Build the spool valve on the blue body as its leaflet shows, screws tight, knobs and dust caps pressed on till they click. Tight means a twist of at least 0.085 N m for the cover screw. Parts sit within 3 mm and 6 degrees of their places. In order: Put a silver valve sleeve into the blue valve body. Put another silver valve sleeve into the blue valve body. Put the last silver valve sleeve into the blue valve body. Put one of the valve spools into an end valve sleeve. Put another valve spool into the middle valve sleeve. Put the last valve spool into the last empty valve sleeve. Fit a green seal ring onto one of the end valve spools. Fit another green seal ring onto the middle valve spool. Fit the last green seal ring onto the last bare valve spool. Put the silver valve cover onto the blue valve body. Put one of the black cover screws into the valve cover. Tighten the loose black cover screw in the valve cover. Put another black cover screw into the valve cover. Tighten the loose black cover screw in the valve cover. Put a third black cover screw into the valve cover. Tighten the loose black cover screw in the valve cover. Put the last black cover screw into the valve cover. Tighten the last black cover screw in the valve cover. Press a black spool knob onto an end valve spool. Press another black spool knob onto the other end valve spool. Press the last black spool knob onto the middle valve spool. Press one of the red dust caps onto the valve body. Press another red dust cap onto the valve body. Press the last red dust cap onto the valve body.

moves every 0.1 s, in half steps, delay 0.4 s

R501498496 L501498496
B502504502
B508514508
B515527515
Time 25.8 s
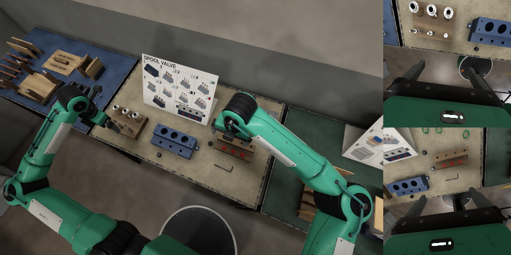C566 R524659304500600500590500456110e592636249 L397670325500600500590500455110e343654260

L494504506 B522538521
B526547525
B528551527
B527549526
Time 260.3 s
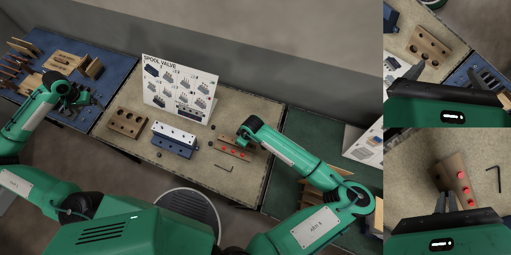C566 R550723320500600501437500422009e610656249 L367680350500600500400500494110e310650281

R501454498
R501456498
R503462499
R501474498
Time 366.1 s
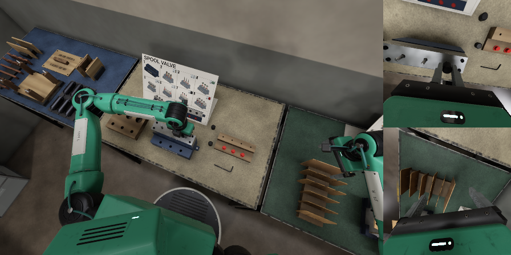C566 R618680285500600500492500600110e621649195 L476699324500600500591500459023e385649342

hold
hold
L498494499
L498476499
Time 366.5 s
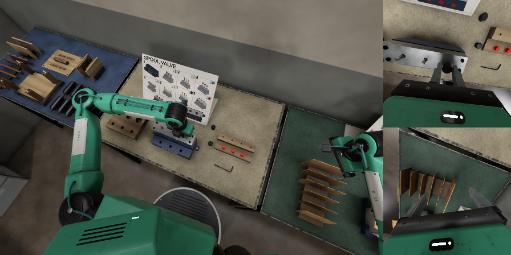C566 R618680285500600500492500600110e621649195 L476699323500600501591500459037e385649342

L501458498500500500506
L507450498500496500500
L520456499500488500500
L545478499500470500500
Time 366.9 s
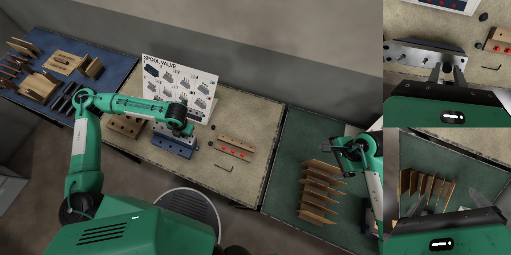C566 R618680285500600500492500600110e621649195 L476698324500600501591500459034e385648342

L565502496500450500494e570490506
L576520496500438500500e579500505
L578530496501432498507e578510503
L572542496501430498500e570514500
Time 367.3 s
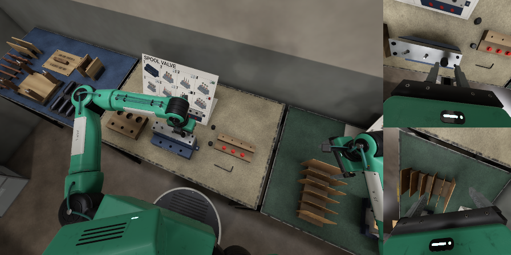C566 R618680285500600500492500600110e621649195 L481689324500600500595500470040e391644342

L565552496501430498500
L556562497501430498500
L548570498501430498500
L532576499501434498500
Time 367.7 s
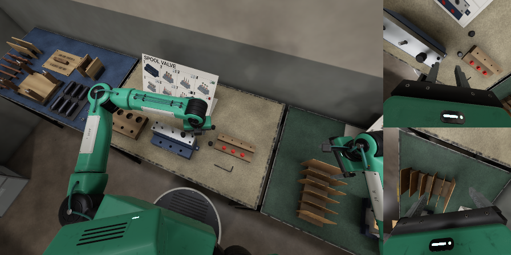C566 R619680285500600500492500600110e621649195 L498696323499600500598501518040e407645343

L519578501501440498500
L507570498501460498500
L501554498501480498500
L499534497
